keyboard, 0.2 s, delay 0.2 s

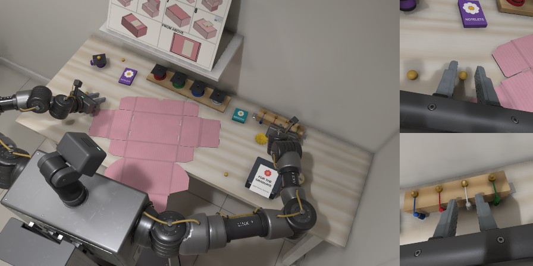R 375 1292 748, 34 64 69, 90 0 -44, 28. L -394 1320 906, 49 60 63, 79 0 -61, 28. Camera 2138, 2 87 49, 100 -3 0

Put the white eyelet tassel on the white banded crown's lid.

R> d1 f4 w1
